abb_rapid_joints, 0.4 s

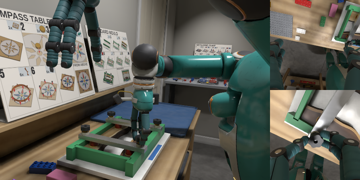R joints 101 17 -64 89 85 -100 157, 393 107 961, 0 0 -100, 42 -91 0, 22, tips 0 -21 145, 12 19 146, -12 19 147. L joints 117 80 -68 83 -71 115 -54, 470 337 1199, 0 0 -100, 0 -100 0, 126, tips 0 75 145, 12 -74 147, -12 -74 147. Torso joints 457. Base. Camera 298 702 1218, 19 -96 -19, -98 -20 5
T_ROB_R: MoveAbsJ [100.6,17.0,-63.6,89.0,85.2,-99.7,156.5], vmax, fine, tool0;
T_ROB_R: g_MoveTo 22.3;
T_ROB_R: Set_thumb [0.0,-20.6,144.8];
T_ROB_R: Set_index [11.5,18.8,146.1];
T_ROB_R: Set_middle [-11.5,19.0,146.5];
T_ROB_L: MoveAbsJ [117.2,79.6,-67.9,83.4,-70.8,115.3,-54.2], vmax, fine, tool0;
T_ROB_L: g_MoveTo 126.1;
T_ROB_L: Set_thumb [0.0,75.1,145.5];
T_ROB_L: Set_index [11.5,-74.1,146.5];
T_ROB_L: Set_middle [-11.5,-74.1,146.5];
Set_torso [456.7];
Set_base [0.0,0.0,0.0];

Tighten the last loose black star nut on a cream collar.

T_ROB_R: MoveAbsJ [100.6,17.0,-63.3,89.0,85.2,-99.9,159.1], vmax, fine, tool0;
T_ROB_R: g_MoveTo 7.7;
T_ROB_R: Set_thumb [0.0,-17.5,143.8];
T_ROB_R: Set_index [11.5,16.9,145.1];
T_ROB_R: Set_middle [-11.5,17.1,145.5];
Set_base [-0.1,-0.2,0.0];
